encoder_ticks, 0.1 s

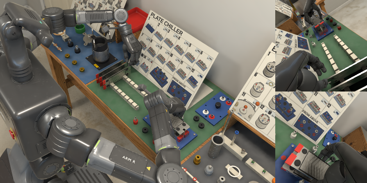R joints 67 58 -71 121 43 -73 62, 478 -220 83, 2 1 -100, 100 4 2, 55, tips 15 11 124, 23 80 125, 6 81 125, -10 42 56, -22 42 51. L joints 82 36 -80 70 115 -74 -57, 534 146 92, -14 -1 -99, -6 100 0, 14, tips 15 -33 125, 24 -61 125, 6 -61 125, -10 -40 66, -22 -39 60. Torso joints 251. Base. Camera -105 -747 1103, 41 53 -75, 79 -61 0
2809,2714,1243,3430,2535,1213,2753,55,15,11,124,23,80,125,6,81,125,-10,42,56,-22,42,51,2986,2460,1137,2842,3358,1206,1404,14,15,-33,125,24,-61,125,6,-61,125,-10,-40,66,-22,-39,60,251,0,0,2048

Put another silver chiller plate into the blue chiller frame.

2802,2712,1240,3427,2527,1219,2755,40,16,23,123,23,75,125,6,75,124,-10,42,56,-21,42,51,2981,2459,1138,2840,3356,1209,1401,14,15,-32,125,24,-61,125,6,-61,125,-10,-40,66,-21,-39,60,251,0,0,2048
